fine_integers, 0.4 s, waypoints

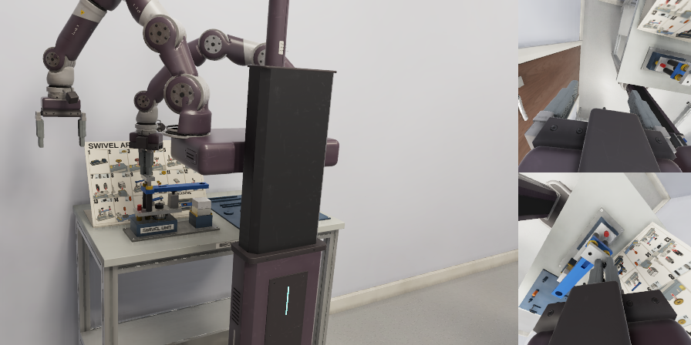R 316 221 205, -1 -1 -100, 62 78 -1, 9. L 268 475 312, 0 1 -100, 0 -100 -1, 94. Base. Camera -1060 650 551, 83 -52 -23, -51 -86 7
31554,22070,20458,-10309,-29604,126,879,26815,47485,31208,-31361,4,37,9400,0,0,0

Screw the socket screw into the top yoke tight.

31571,22042,20465,-19815,-24335,61,49,26819,47456,31219,-31359,5,36,9400,14,6,1
